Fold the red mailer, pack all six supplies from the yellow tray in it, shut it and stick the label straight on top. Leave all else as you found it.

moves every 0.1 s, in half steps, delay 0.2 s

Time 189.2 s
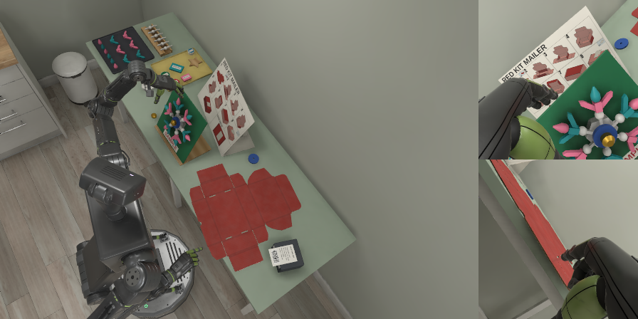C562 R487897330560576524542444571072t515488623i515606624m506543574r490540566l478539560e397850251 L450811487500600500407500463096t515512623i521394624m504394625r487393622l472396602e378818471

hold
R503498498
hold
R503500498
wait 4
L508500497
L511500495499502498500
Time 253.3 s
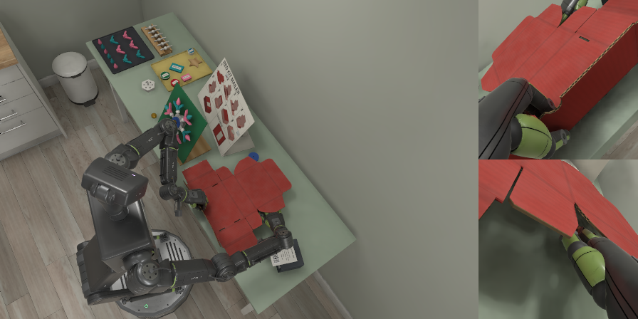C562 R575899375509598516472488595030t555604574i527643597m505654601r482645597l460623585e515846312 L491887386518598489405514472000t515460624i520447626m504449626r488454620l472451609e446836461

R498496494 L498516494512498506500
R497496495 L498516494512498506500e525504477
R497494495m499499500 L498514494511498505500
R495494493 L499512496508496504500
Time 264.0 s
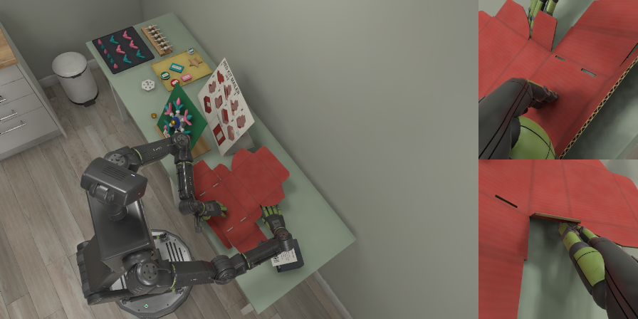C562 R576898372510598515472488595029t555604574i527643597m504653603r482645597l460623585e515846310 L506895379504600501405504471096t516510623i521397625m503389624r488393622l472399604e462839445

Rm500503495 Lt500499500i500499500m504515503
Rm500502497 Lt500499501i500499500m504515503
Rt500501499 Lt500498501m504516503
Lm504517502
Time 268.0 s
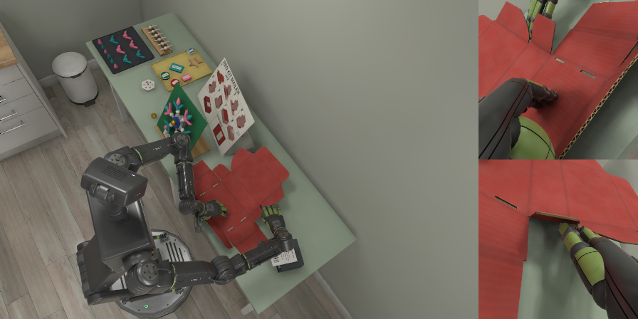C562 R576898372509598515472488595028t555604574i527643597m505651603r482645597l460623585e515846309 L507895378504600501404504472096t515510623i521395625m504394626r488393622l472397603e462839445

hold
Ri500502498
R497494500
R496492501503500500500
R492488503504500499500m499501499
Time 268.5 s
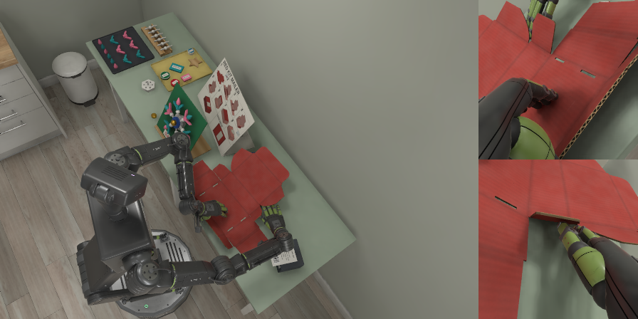C562 R576898372509598515472488595030t556604575i527643597m505654601r482645597l460623585e515846309 L507895378504600501404504471096t515510623i521395625m504394625r488393622l472397603e462839445

R489482505506500498500
R489476505 Lt503498501m501512502
R491474501504498499500
R491472501504496499500t500501499i501503496m500501498 Lt502498501
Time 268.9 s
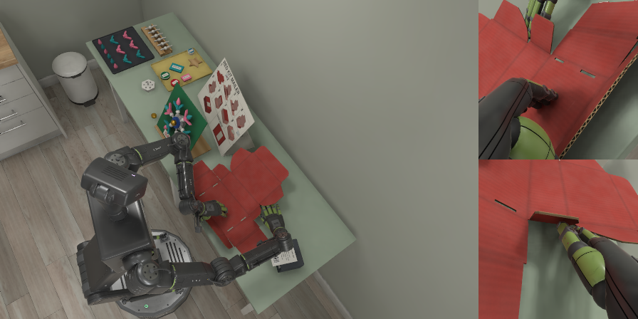C562 R575897373510598517472486595030t556603575i526642598m504654602r482645597l460623585e514849308 L507895378504600501404504471096t516510623i521395625m504394625r488393622l472397603e462839445

R490472500504496499500i501503496 Lt501497500
R490472500503496500500i501504495
R489472498503494500500t500500499i501506493m500501499e506494488 Lt500497500
R487472499503492500500t501500499 Lt500499500m502511502
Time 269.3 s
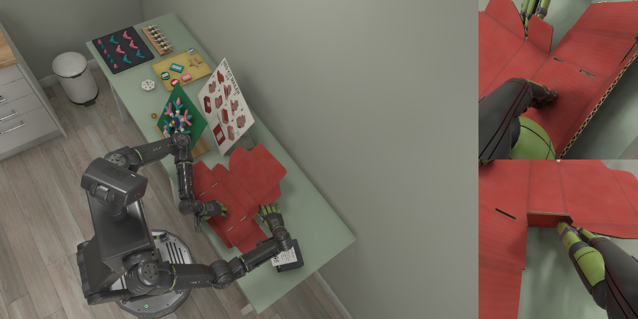C562 R573893373511598518471486595028t556604575i526640601m504653602r482645597l460623585e514850305 L507895378504600501404504471096t517511623i521395625m503395625r488393622l472397603e462839445

R484474502504492499500t500500499i501508491
R483474504503490498500m500499501 Lt501500500
R481474504503490498500t499501499 Lm503509503
R479474505503488498500t502500500i503509490
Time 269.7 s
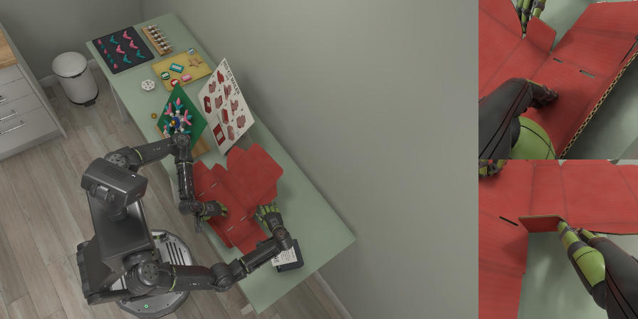C562 R571889372511598519466486593028t556604574i525638602m504654601r482645597l460623585e514850303 L507895378505600501405505471096t517509623i521395625m503395625r488393622l472397603e462839445

R476478505503486498500t502500500 Lm504508503
R476482505503486498500t499500501i504510488 Lm505508503
R473488504502486499500t500500501i505509488
R475490506502486499500i506509488 Lt499499500
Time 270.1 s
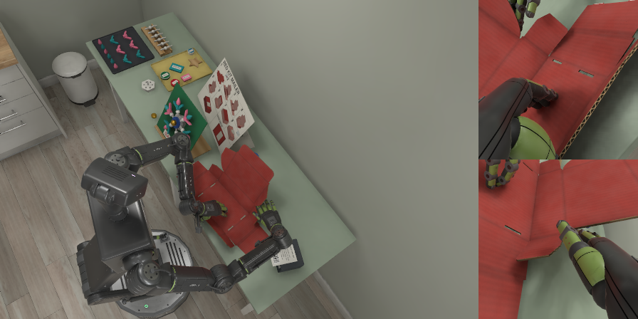C562 R568885372513597520459487590028t558604574i524640601m504653601r482645597l460623585e514850302 L507895379504600501405504470096t518509622i521395625m502396625r488393622l472397603e462839445

R482496503500488497500i507507489 Lm505507502
R488500501i506506491 Lt498500500
R492502499500496500500t498501500i505504492 Lt498500500m505506502
Ri504503495
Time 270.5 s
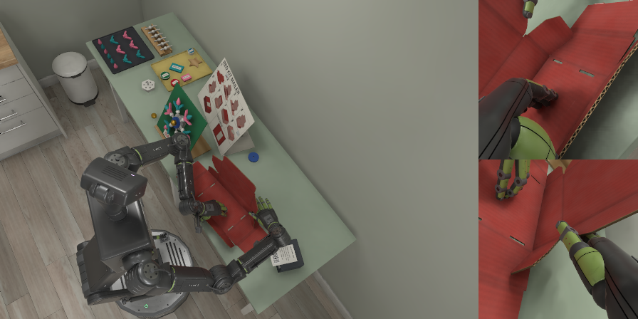C562 R564883373513597522451487586032t557603574i526647592m504653602r482645597l460623585e514851301 L506895379504600501405504470096t518508622i521395625m503396626r488393622l472397603e462839445

Ri503502495 Lm505505502
Rt500499500i503498501
Rt500499500i502499501 Lt499499500m505504502
Rt499500500i502498502
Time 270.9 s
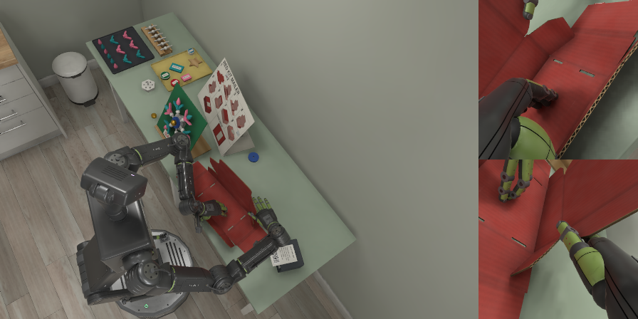C562 R563883373512597522450487586034t557604574i529651586m504653602r482645597l460623585e514851301 L507895379504600502405504469096t517509622i521395625m504396625r488393622l472397603e462839445

Ri502499500 Lm505504502
Ri501499500 Lt499500500m505503502
Ri501500499
Ri501499499
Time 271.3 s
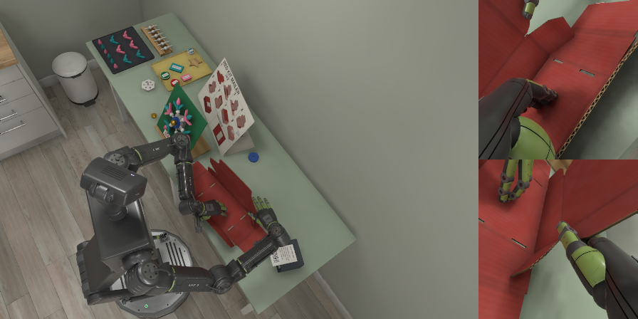C562 R563883373512597522450487586032t556603574i528647593m504653602r482645597l460623585e514851301 L506895379504600502405505469096t516508622i521395625m504395625r488393622l472397603e462839445

Ri501500498 Lm505502502
Ri501501497
Ri501502495
Ri501503494 Lm505501502
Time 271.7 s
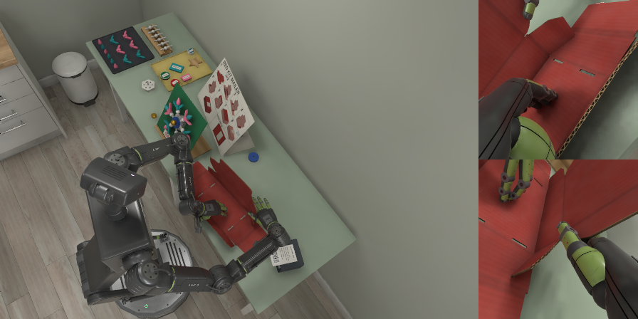C562 R563883373512597522450487586030t555604574i528644596m504653602r482645597l460623585e514851301 L506895379504600502405505469096t516508622i521395625m504395625r488393622l472397603e462839445

Ri501503493
Ri501504492
Ri502504491 Lm505501502
Ri502499498 Lm505500502
Ri502500499
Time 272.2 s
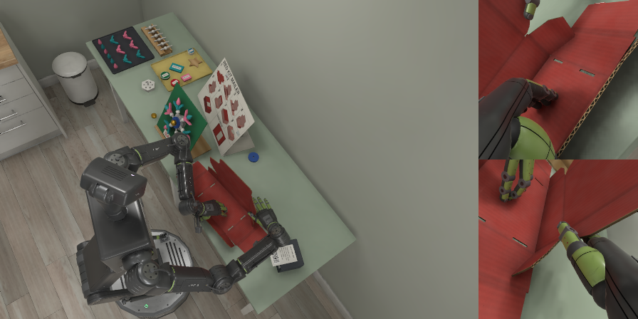C562 R563883373512597522450487586031t555604574i527646593m504653602r482645597l460623585e514851301 L506895379504600502405505469096t515508622i521395625m504395625r488393622l472397603e462839445

Ri502500500
Ri502501500 Lt500501501
Ri502500502 Lt500503501m505499501
Lt500503500
Ri501499503
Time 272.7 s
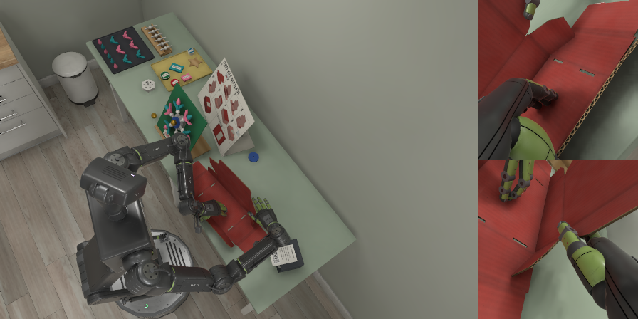C562 R563883373512597522450487586031t555604574i527647590m504653602r482645597l460623585e514851301 L506895379504600502405505469096t515509623i521395625m504395626r488393622l472397603e462839445

Ri501498503
Ri501497504
hold
Ri501497503 Lm504499501
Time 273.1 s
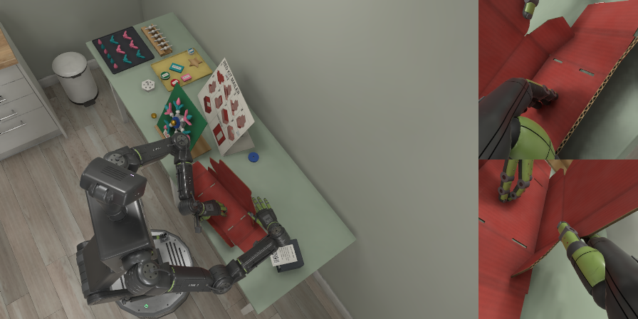C562 R563883373512597522450487586031t555604574i527646592m504653602r482645597l460623585e514851301 L506895379504600501405505470096t515512623i521395625m504394625r488393622l472397603e462840445

Ri502498503
Ri502499501
Ri502499501
Lm504498502
Ri501499501
hold
Ri501500501
Ri501500501
